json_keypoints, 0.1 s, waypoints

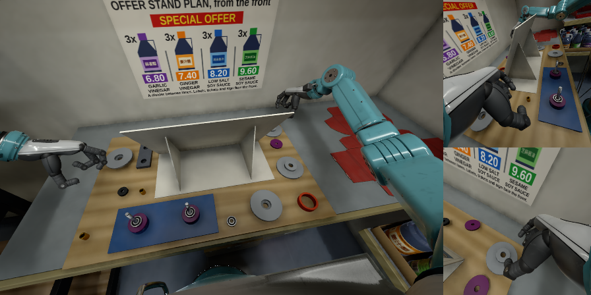R 637 -350 116, -7 36 -93, 100 7 -4, 38, tips 15 10 117, 15 83 115, 6 44 74. L 402 288 158, -37 -29 -88, -62 78 0, 26, tips 16 -18 107, 17 -76 107, 6 -44 74. Base. Camera 130 -13 526, 65 -11 -75, -16 -99 0
{"right": {"points": [644.7, -392.9, 227.2, 607.8, -351.7, 116.8, 665.9, -347.7, 114.3], "thumb": [15.0, 9.8, 116.6], "index": [15.3, 82.8, 114.9], "middle": [6.2, 43.6, 74.3]}, "left": {"points": [445.7, 323.7, 264.3, 387.2, 306.6, 158.4, 416.0, 270.2, 158.6], "thumb": [16.1, -18.2, 106.6], "index": [16.8, -75.6, 107.2], "middle": [6.2, -43.7, 73.9]}, "base": [0.0, 0.0, 0.000]}

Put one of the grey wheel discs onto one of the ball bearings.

{"right": {"points": [648.3, -402.8, 185.3, 619.7, -360.6, 74.3, 664.7, -358.1, 72.8], "thumb": [16.0, 21.8, 114.6], "index": [16.3, 70.7, 112.9], "middle": [6.2, 43.6, 71.3]}, "left": {"points": [459.5, 361.1, 268.6, 400.8, 346.4, 162.4, 427.9, 309.0, 162.6], "thumb": [16.2, -18.3, 106.2], "index": [16.8, -74.6, 107.6], "middle": [6.2, -43.9, 72.9]}, "base": [-0.2, 0.3, 0.000]}
